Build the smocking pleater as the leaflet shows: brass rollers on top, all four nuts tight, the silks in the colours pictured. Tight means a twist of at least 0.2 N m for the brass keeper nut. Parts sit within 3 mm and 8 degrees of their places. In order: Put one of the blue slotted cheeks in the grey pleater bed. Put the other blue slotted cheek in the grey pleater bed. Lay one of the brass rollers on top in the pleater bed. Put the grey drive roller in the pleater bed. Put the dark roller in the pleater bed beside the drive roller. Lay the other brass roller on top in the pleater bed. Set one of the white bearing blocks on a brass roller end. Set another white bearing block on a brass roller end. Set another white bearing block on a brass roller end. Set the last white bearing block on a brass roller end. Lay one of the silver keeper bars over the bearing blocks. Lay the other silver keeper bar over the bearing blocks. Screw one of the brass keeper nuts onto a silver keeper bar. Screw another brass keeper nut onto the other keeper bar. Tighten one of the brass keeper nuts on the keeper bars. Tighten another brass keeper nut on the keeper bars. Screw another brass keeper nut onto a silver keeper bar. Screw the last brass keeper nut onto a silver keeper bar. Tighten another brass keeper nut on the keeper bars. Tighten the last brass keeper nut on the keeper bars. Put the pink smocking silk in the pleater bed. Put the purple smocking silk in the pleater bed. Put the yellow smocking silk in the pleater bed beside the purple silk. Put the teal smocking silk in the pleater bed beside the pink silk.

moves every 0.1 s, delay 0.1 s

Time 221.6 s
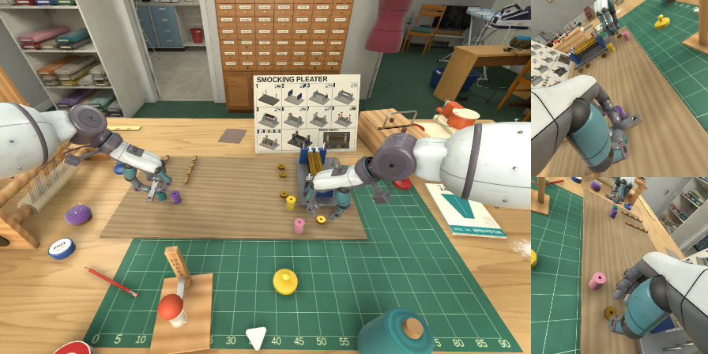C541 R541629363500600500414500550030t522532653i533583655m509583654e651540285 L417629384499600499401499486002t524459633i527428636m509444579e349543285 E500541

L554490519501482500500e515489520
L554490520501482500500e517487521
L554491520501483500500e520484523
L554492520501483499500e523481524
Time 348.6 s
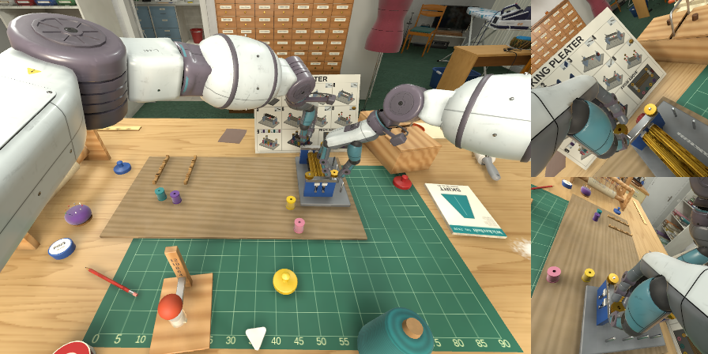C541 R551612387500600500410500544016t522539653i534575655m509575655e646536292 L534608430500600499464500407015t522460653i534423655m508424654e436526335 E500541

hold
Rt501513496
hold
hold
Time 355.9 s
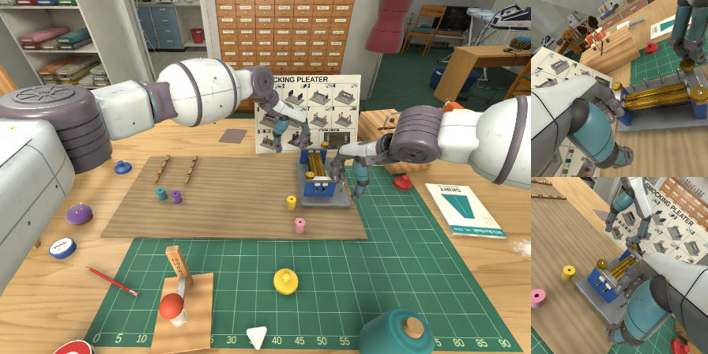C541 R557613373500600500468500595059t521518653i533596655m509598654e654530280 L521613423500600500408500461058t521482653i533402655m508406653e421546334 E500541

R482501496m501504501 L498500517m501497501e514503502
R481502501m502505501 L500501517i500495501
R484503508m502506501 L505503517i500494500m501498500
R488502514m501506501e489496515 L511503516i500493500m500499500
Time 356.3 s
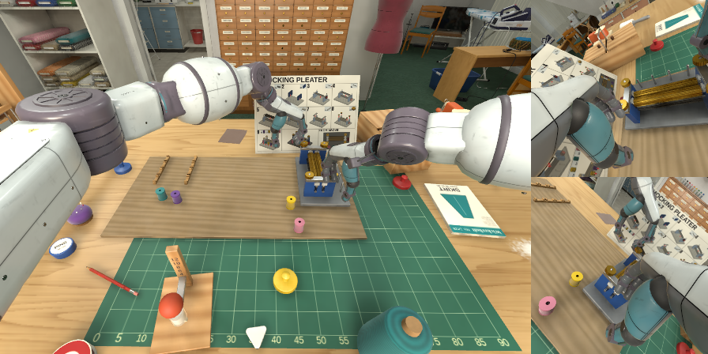C541 R550613372500600500469500595058t521518653i533598655m509595654e652530284 L520613431500600500408500461057t521482653i534406655m509403654e426548335 E500541

R494502517e490495513 L516502510i500493500
R500501518m499506502 L519500503i500494500
R506499515 L518499496i501496500
R510499512 L515500490i501499500
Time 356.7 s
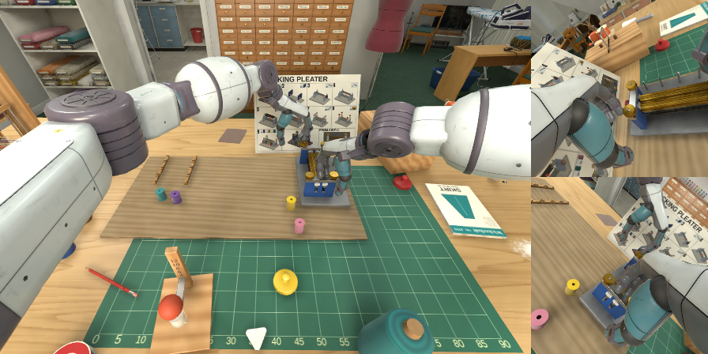C541 R547613378500600500468501595062t521518653i533598655m510602655e647529289 L525613433500600500408500460061t521482653i533399654m509402654e434549335 E500541

R513500509m499499500 L510500487i500503500
R514500507m499497499 L508499486
R510500504m500497499 L504500490i500503500
Rm500497499 L502500496
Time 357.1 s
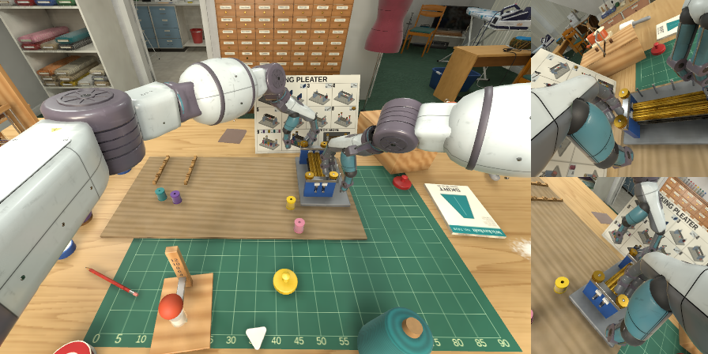C541 R552613382500600500468500595061t521518653i533598655m509601655e648529288 L530614429499600500408499460061t521482653i534400654m509402654e433548336 E500541

R501500500
hold
hold
R507501502 L503500493
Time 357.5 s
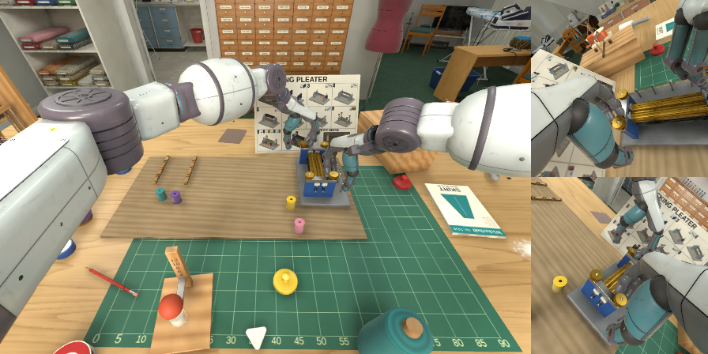C541 R553613382500600500468500595060t521518653i533598655m509599655e649529287 L530614428499600500408499460060t521482653i534401654m509402654e432548335 E500541

R514502504 L505501487e491495500
R518502503e506499491 L504501483e487493499
R518502499 L500501483
R515499493i500497500 L494499484
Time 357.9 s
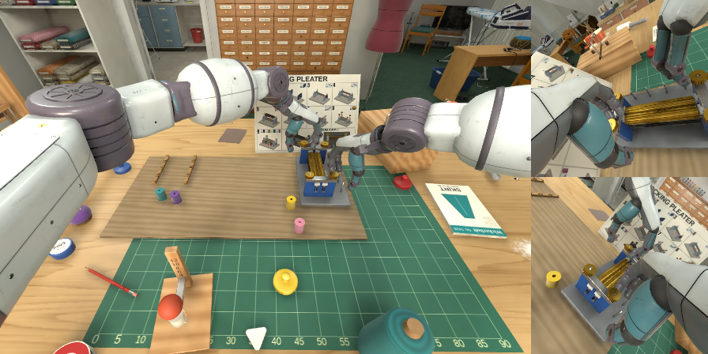C541 R557613383500600500468500595061t521518653i534600655m509599655e650529285 L531614424499600500408499460061t521482653i534401654m509400655e430546335 E500541

R511500487 L488500487m500504500
R505499484i500497500 L484499493
R500500484i500496499 L482499498m500505499
R494500484 L482500505m499506499
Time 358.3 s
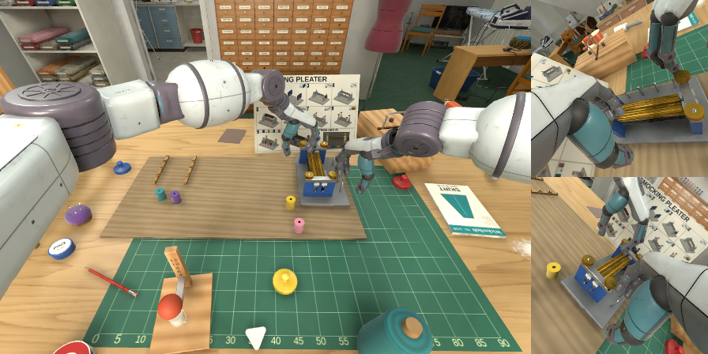C541 R562614378500600500469500595061t521518653i533600655m509599655e654530280 L527614419499600500408499461062t521482653i534401654m510398655e422545334 E500541

R489500486 L483500511m498506499
R484501490 L486500516m498504499
R483502495i500502501e495496508 L487501520e505500501
R483502497 L492503520m498498500e510501502
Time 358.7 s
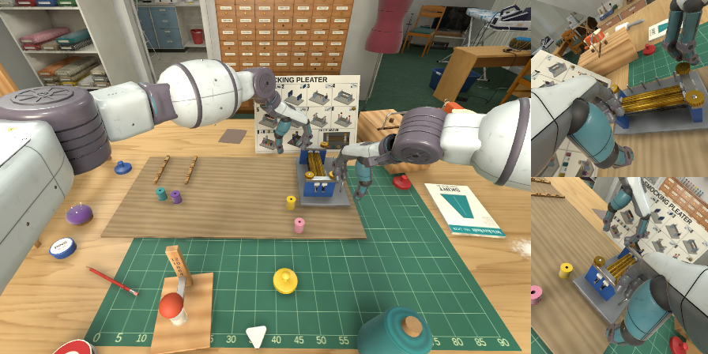C541 R558613374500600500468500595059t521518653i533596654m509599655e655531279 L522613423500600501408500461058t521482653i534402654m509406654e420546334 E500541

R484501496 L494501518m499496501e511502502
R481501497i500501500m502504501 L498500517m500496501e515503503
R479501501m502507502 L500501518i499495501
R482503508m502508502 L505503518i499493501
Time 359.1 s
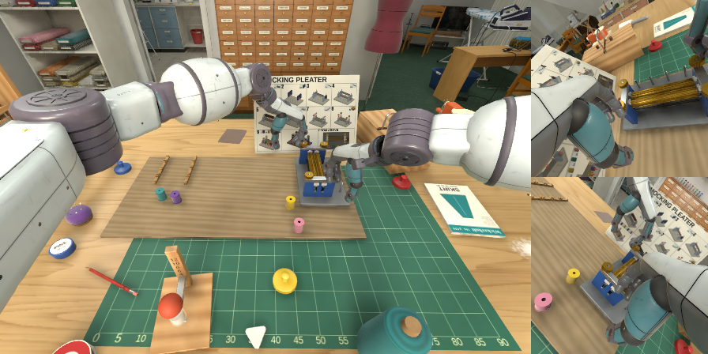C541 R551613372500600501469499595057t521518653i533598655m508593653e652530283 L519613429500600500408500461057t521482653i534407654m508403654e424547335 E500541

R487504514m502509502 L510504517
R494503517 L516503511i500492500
R501502518m500507501 L520501503i501493500
R507500516 L518498496i501498500
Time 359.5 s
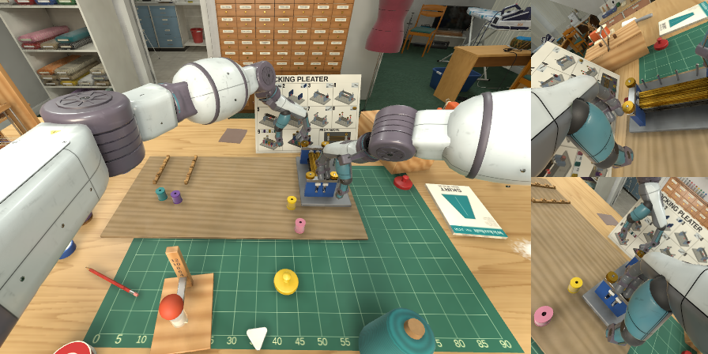C541 R547614376500600500468500595062t521518653i533598655m511601655e649529287 L524614433500600499408500461061t521482653i533400655m509402654e433549335 E500541

R510499512 L515498490i501501500
R513499509m499498499e503498496 L509499487i500503500
R515500507m499497499e505498493 L507500485i500503500e489494499
R517501506m499496499e506499492 L506500484e488493499
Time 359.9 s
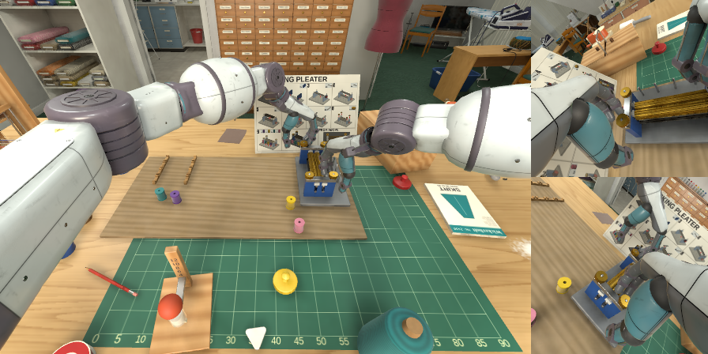C541 R551613382500600500468500595062t521518653i533598655m510602655e648529289 L529613430499600500408499460061t521482653i534400655m509402654e434548336 E500541

R517500504 L507500483i500502500e489494499
R517500502m500498500 L505501483e488497498
R517500498 L500501483m501502500e485497498
R515499493i500496500 L494499485
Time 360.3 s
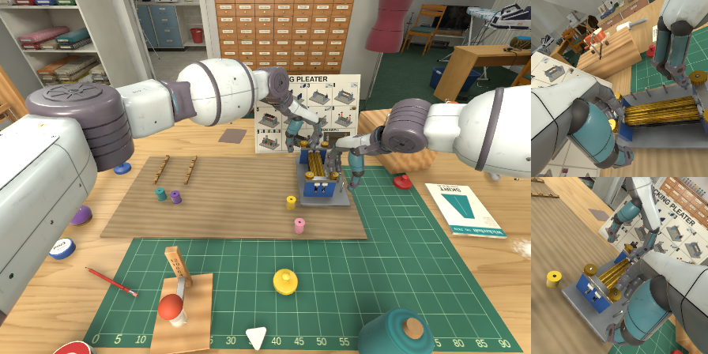C541 R558614383500600500468500595062t521518653i534601655m509599654e650529285 L531614423499600500408499460061t521482653i534402655m508399655e429546335 E500541

R512500487 L489500487m501504500
R506499485i500496499 L485499492m500504499
R501499483 L482499498m499505499
R493499484i500496500 L482500505
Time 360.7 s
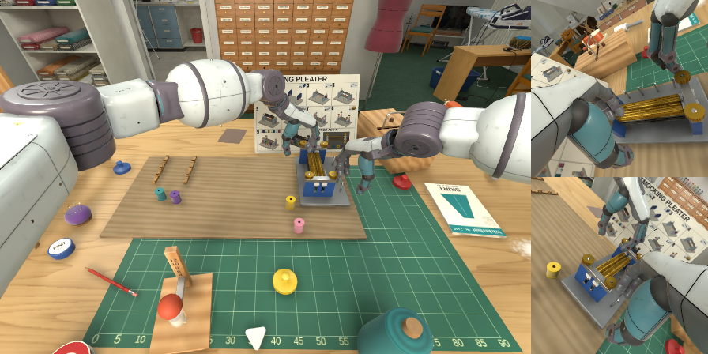C541 R562614378500600500469500595060t521518653i533597654m509599654e654530280 L527614419499600501408499461061t521482653i534402655m510399655e422545334 E500541

R488500487i501499500 L483500511m498505499
R485501491 L486501517
R484502495i500502500e496497507 L488502520
R484502496e494496509 L492503519m499497501e510501502
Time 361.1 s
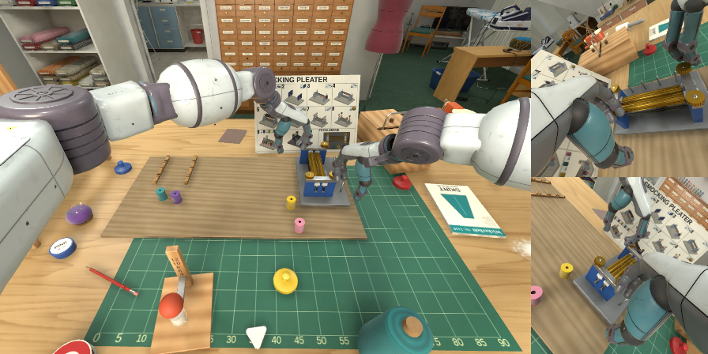C541 R558613373500600500468500595059t521518653i534595654m509599654e655531279 L522613423500600501408500461058t521482653i534402655m509406653e420546334 E500541

R484501496 L494502518
R481501497i500501500 L498499518m500497501
R480502501m502506501 L501502518i500495500
R483503508 L505503518i500493500m501498500
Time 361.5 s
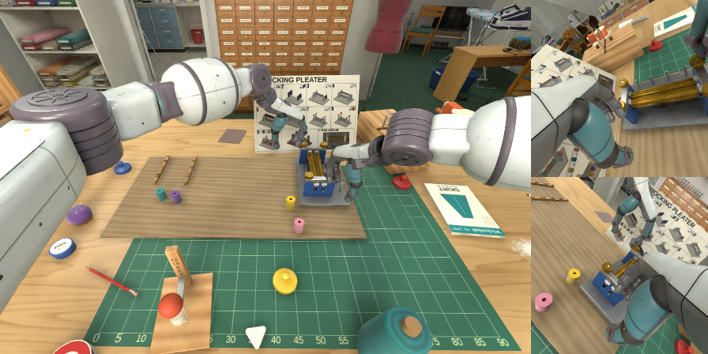C541 R551613372500600501469499595057t521518653i534597654m508594653e652530283 L520613429500600500408500461056t521482653i534407654m508403654e424547335 E500541

R487503514m501508502 L511503516i500492500
R494503517 L516502510i500491501
R501502518m500508502 L519501503
R507501516e496497505 L518500495i500495500
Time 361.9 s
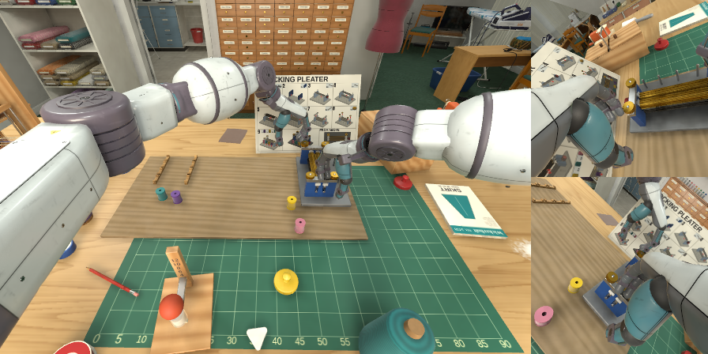C541 R547614376500600500468500595061t521518653i534598654m510601655e649530287 L524614433500600500408500460061t521482653i533400655m509402654e433549335 E500541

R511499513m499501500e500497500 L515498490i500499500
R513499509m499498499e503498496 L510499487i500502500e495494500
R515500507m499496499e505500493 L508500486i500504500e491494499
R516500506m500495499 L507499485i500504500e490494499
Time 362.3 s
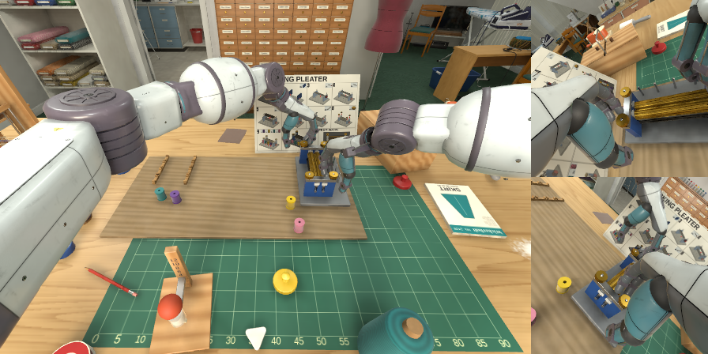C541 R551614381500600500468500595062t521518653i534598654m509603655e648529288 L529614430499600500408499460062t521482653i533398655m509402654e434548336 E500541

R517501505 L507502483e489497499
R517499503 L504500483e486496498
R517500498 L500501483e485496498
R515500492 L494499484m500502500
